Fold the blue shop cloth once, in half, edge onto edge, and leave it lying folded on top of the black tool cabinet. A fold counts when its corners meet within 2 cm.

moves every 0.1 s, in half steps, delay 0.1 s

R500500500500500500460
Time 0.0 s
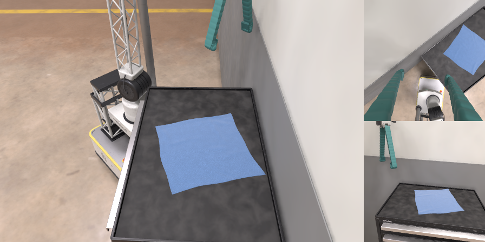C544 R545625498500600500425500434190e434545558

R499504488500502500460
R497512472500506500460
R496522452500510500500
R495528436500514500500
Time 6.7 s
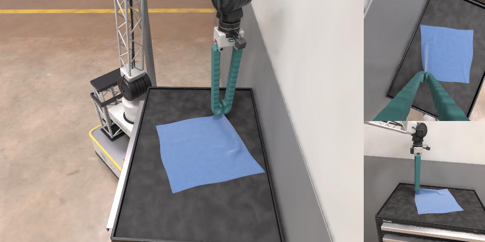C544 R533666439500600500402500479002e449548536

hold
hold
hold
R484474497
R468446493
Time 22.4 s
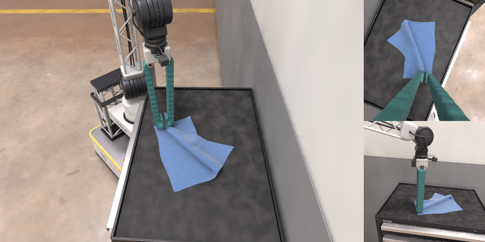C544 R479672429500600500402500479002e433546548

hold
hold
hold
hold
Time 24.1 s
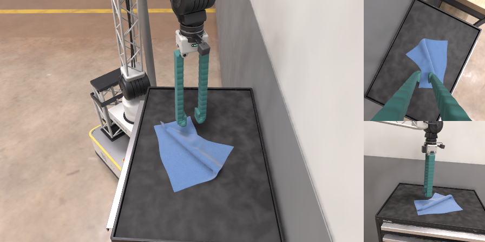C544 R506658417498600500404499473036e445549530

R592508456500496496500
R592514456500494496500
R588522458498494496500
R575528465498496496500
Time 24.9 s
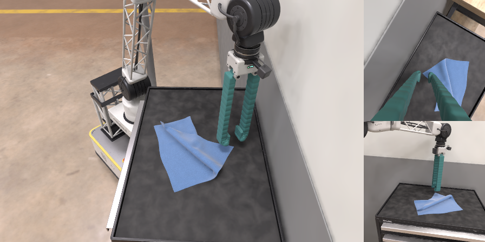C544 R539666402499600501406499467036e466558506

hold
hold
R500500500500500498500
hold
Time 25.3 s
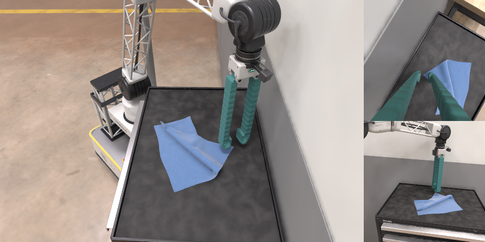C544 R539668401499600500406499466036e466558507

hold
R488512499
R474530495
R474534495
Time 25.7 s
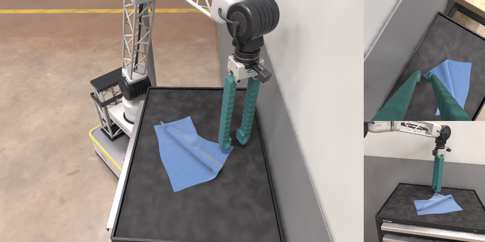C544 R539669401500600500406500466036e466558507

R488524497500500500490
R494514498
R494506496500500500481
R492504496
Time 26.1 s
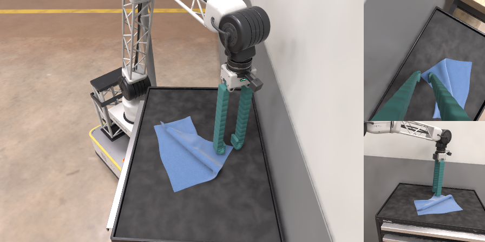C544 R535674400500600500406500466035e464558507

R492504496500500500490
R490504496500500500490
R490504496500500500492
R492504496
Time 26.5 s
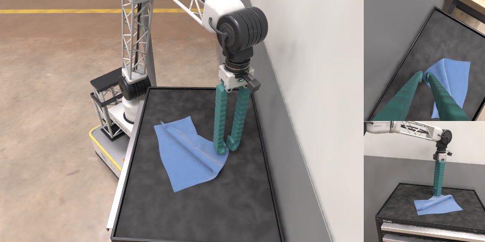C544 R533674399500600500406500466017e463558507

hold
hold
R500504500500500500495
hold
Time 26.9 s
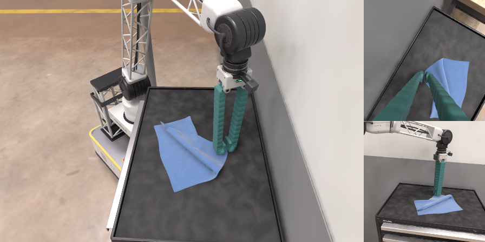C544 R532674399500600500406500466008e463557507

hold
hold
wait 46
R500500500
R496490498
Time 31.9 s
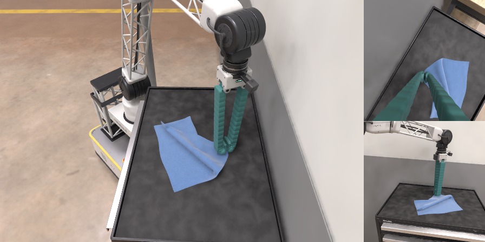C544 R532674399500600500406500466001e463557507

R490476496
R482460495
R480458493
R488474495
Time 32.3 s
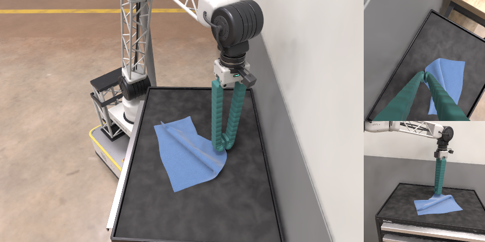C544 R529668398500600500406500466001e462557507

hold
hold
hold
hold
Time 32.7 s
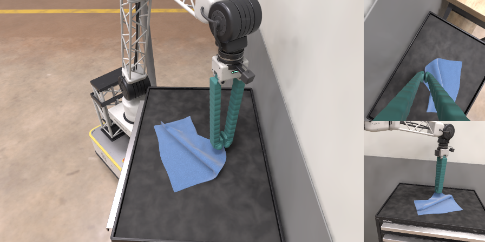C544 R528666398500600500406500466001e461557507

hold
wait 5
R486476491498490500500
R467450477498480502500
R448436464498472504500
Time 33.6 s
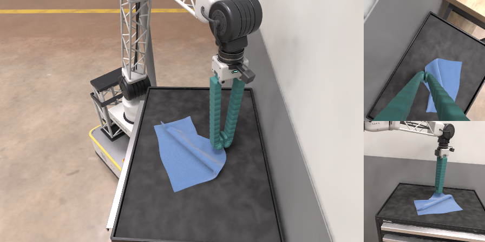C544 R527665397500600500407500464001e461557507

R436442451498468504500
R425456439496464504500
R421478431496464506500
R423506429494464508500
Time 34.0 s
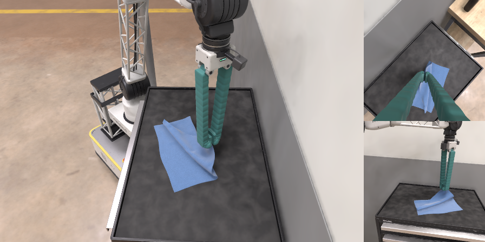C544 R515652387499600498417498444001e457557504

R427528429494464506500
R435548437494466506500
R446566446494468506500
R462566460494472506500
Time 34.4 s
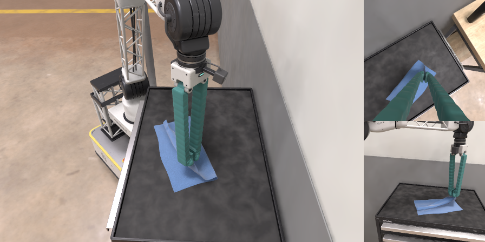C544 R499657373497600495435494425001e454559497

R473556471494478506500
R487542483494484504500
R492528490496488502500
R496512494
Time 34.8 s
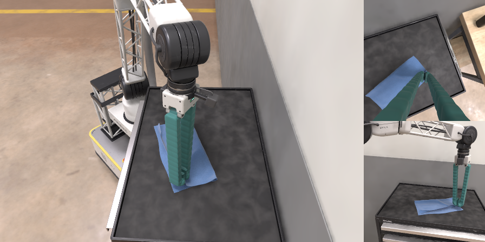C544 R493670366495600492448491415001e453560495

hold
hold
hold
R500500500
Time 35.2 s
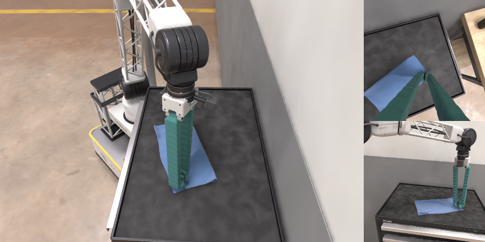C544 R493671365495600491451490414001e453560495

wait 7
R500500500500500500523
hold
hold
hold
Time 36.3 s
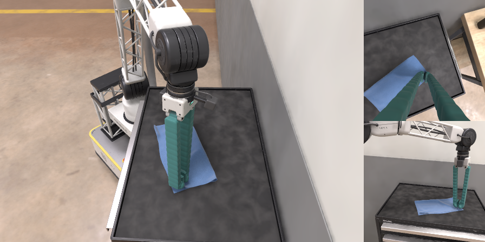C544 R493671365495599491451490414004e453560495

hold
hold
hold
R491502488
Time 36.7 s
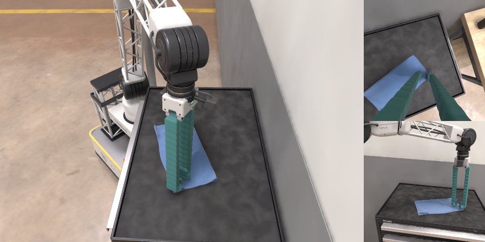C544 R493671365495599491451490414024e453560495

R481504469
R472506451
R470506445
R476506457
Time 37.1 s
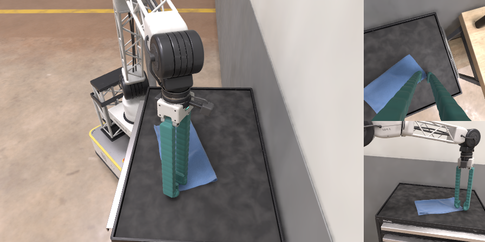C544 R489672359495600491451490414024e452562490

R487508479
R498506494
R500504500
hold
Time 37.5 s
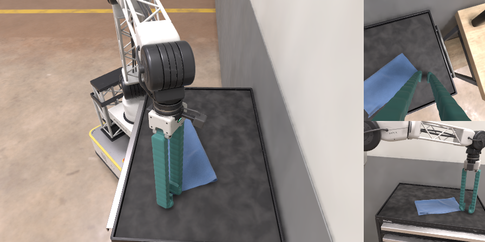C544 R486673354496600492451491413024e452564485

hold
R500498500
R500484500
R502468504500502500488
